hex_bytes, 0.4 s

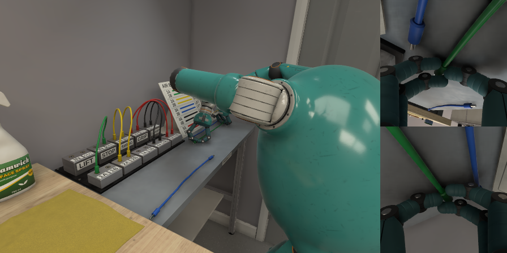R 223 406 1258, 21 85 47, -63 -25 74, 0, tips 0 -10 129, 12 10 131, -12 -1 126. L 41 407 936, -27 87 -42, 96 25 -11, 0, tips 0 9 129, 12 -11 130, -12 -1 125. Base. Camera 1262, 1 33 94, 100 -3 0

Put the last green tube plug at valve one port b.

7E88107CD800800800FEF8007F28108008008008008008007F07F07D2800800800FFF80080080080080A7EE800800800800800800
